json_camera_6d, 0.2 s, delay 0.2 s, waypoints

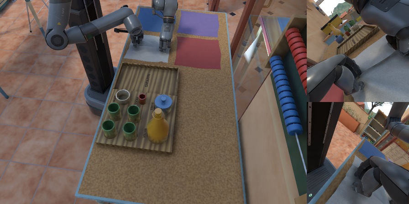R -101 -339 1254, -1 59 81, 14 -80 59, 17, tips 18 32 122, 25 65 124, 6 66 124, -13 40 66. L 57 -314 1238, -1 59 81, 14 -80 58, 22, tips 17 -28 123, 25 -68 124, 6 -66 125, -13 -41 65. Base. Camera 836, 0 -59 -81
{"right": {"position": [-0.101, -0.339, 1.254], "rotation": [-0.990, -0.118, 0.071, 0.137, -0.798, 0.587], "gripper": 0.017, "thumb": [0.018, 0.032, 0.122], "index": [0.025, 0.065, 0.124], "middle": [0.006, 0.066, 0.124], "ring": [-0.013, 0.040, 0.066]}, "left": {"position": [0.057, -0.314, 1.238], "rotation": [-0.990, -0.115, 0.076, 0.138, -0.801, 0.583], "gripper": 0.022, "thumb": [0.017, -0.028, 0.123], "index": [0.025, -0.068, 0.124], "middle": [0.006, -0.066, 0.125], "ring": [-0.013, -0.041, 0.065]}, "base": [0.000, 0.000, 0.000]}

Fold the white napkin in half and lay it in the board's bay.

{"right": {"position": [-0.101, -0.338, 1.255], "rotation": [-0.989, -0.125, 0.079, 0.147, -0.800, 0.582], "gripper": 0.030, "thumb": [0.017, 0.024, 0.123], "index": [0.026, 0.069, 0.124], "middle": [0.006, 0.070, 0.124], "ring": [-0.013, 0.040, 0.067]}, "left": {"position": [0.058, -0.313, 1.241], "rotation": [-0.990, -0.119, 0.074, 0.139, -0.805, 0.577], "gripper": 0.022, "thumb": [0.017, -0.028, 0.123], "index": [0.026, -0.068, 0.125], "middle": [0.006, -0.066, 0.125], "ring": [-0.013, -0.041, 0.065]}, "base": [0.000, 0.000, 0.000]}
